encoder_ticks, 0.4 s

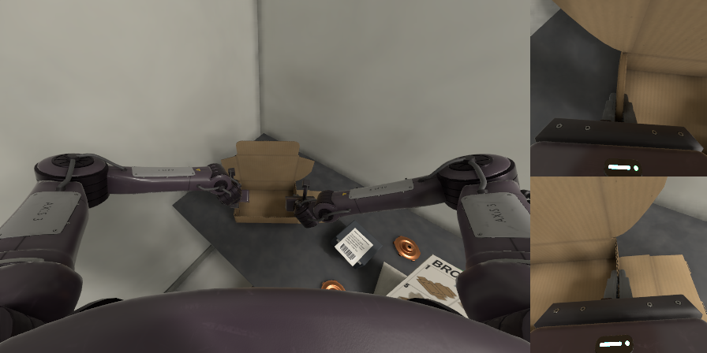R joints 77 36 -128 104 -12 -57 -50, 517 -134 51, 71 0 -70, 0 -100 0, 2. L joints 75 31 -112 93 -45 -35 -37, 521 117 32, 42 0 -91, -1 -100 0, 9. Torso joints 859. Base. Head 0 53. Camera 128 0 712, 60 0 -80, 0 -100 0
2930,2461,595,3230,1913,1400,1477,2,2901,2406,773,3101,1532,1651,1625,9,859,0,0,2048,2048,2648

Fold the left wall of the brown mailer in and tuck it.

2924,2455,594,3216,1910,1417,1475,4,2876,2387,763,3061,1565,1652,1609,7,858,0,0,2048,2048,2648
